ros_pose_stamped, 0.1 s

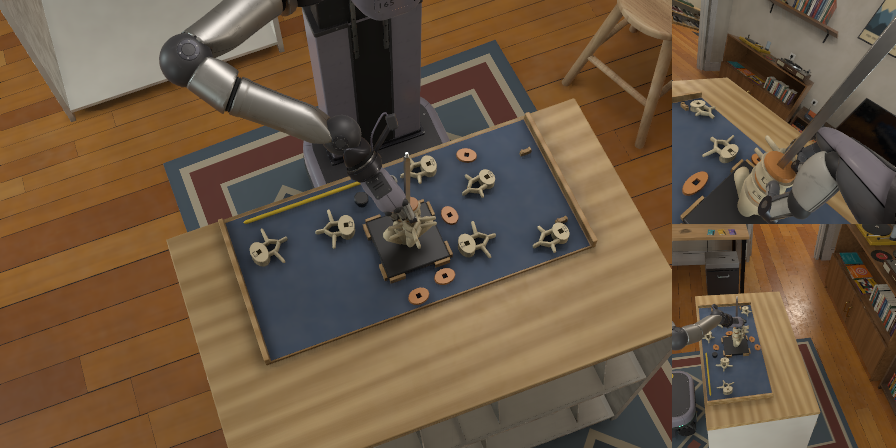R 474 -116 956, 3 36 -93, 99 9 6, 25, tips 13 13 90, 13 65 91, 5 36 61, -9 34 54. Base. Camera 1181 -386 2475, -43 8 -90, 33 94 -7
pose: {position: {x: 0.4738, y: -0.1164, z: 0.9558}, orientation: {x: -0.659, y: -0.729, z: -0.144, w: 0.112}}
gripper: {position: 0.0250}
thumb: {thumb_x: 0.0133, thumb_y: 0.0133, thumb_z: 0.0901}
index: {index_x: 0.0132, index_y: 0.0653, index_z: 0.0913}
middle: {middle_x: 0.0053, middle_y: 0.0364, middle_z: 0.0606}
ring: {ring_x: -0.0085, ring_y: 0.0338, ring_z: 0.0538}
base: {forward: 0.0000, left: 0.0000, turn_left: 0.000}

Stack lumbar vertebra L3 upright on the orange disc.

pose: {position: {x: 0.4711, y: -0.1249, z: 0.9687}, orientation: {x: -0.659, y: -0.729, z: -0.145, w: 0.112}}
gripper: {position: 0.0254}
thumb: {thumb_x: 0.0132, thumb_y: 0.0132, thumb_z: 0.0900}
index: {index_x: 0.0130, index_y: 0.0661, index_z: 0.0913}
middle: {middle_x: 0.0053, middle_y: 0.0363, middle_z: 0.0623}
ring: {ring_x: -0.0086, ring_y: 0.0338, ring_z: 0.0543}
base: {forward: 0.0000, left: 0.0001, turn_left: 0.000}
